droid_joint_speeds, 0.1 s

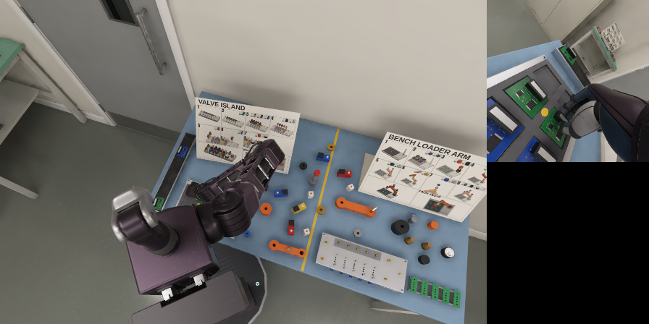R joints 51 45 -114 122 -2 -56 59, 319 -83 852, 11 -19 -98, 65 76 -7, 8, tips 12 27 105, 20 47 105, 5 47 105, -8 36 47, -18 35 43. Torso joints 802. Base. Camera -136 -143 2076, 39 -13 -91, -39 -92 -3

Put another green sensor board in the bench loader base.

[0.00, 0.00, 0.00, 0.00, 0.00, 0.00, 0.00, 1.00, 0.000, -0.060, 0.010, 0.000, 0.014, 0.013, 0.010, 0.020, 0.010, 0.000, 0.000, 0.000, 0.000, 0.000, 0.000, 0.000, 0.000, 0.000, 0.00]
